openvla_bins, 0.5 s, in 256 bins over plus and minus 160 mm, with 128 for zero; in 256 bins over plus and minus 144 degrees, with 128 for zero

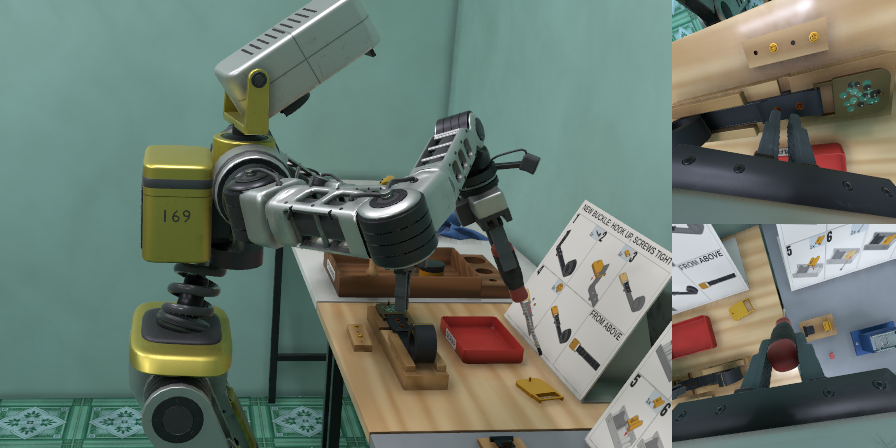R 259 52 1523, 37 88 29, 9 28 -96, 28. L 128 156 1933, -5 99 11, 32 -8 94, 11. Base. Camera 1528, 6 -96 -26

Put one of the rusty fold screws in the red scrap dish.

130 130 123 128 129 128 42 131 129 116 134 149 133 25 128 128 128
